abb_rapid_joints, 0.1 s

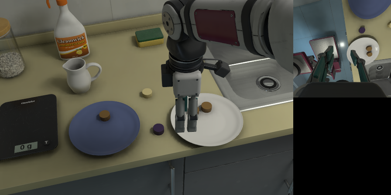R joints 62 15 -13 100 4 66 -65, 435 -447 177, 0 1 -100, -19 -98 -1, 50. Torso joints 380. Camera 595 42 739, -11 -70 -70, -98 21 -6
MoveAbsJ [61.7,15.5,-12.6,99.8,3.7,65.7,-64.5], vmax, fine, tool0;
g_MoveTo 50.1;
Set_torso [380.0];

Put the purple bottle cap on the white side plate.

MoveAbsJ [62.3,23.3,-12.9,93.7,5.5,63.8,-62.8], vmax, fine, tool0;
